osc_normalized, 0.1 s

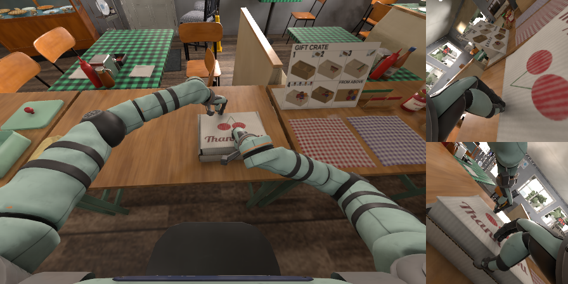R 444 -85 99, 20 2 -98, 98 7 20, 46, tips 13 11 104, 17 68 105, 4 69 105. L 628 -37 81, 7 -8 -99, -63 77 -11, 0, tips 10 -36 104, 16 -39 104, 3 -41 105. Base. Head 0 47. Camera 144 0 542, 57 0 -82, 0 -100 0

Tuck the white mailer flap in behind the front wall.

[-0.001, -0.001, -0.010, -0.007, 0.049, 0.001, -0.13, 0.000, 0.000, 0.000, 0.000, 0.000, 0.000, -0.006, 0.000, -0.001, 0.000, 0.000, 0.000, 0.000, 0.000, 0.000, 1.00, 0.000, 0.000, 0.000, 0.000, 0.000, 0.000, 0.000, 0.000, 0.000, 0.000, 0.000, 0.000, 0.000, 0.000]
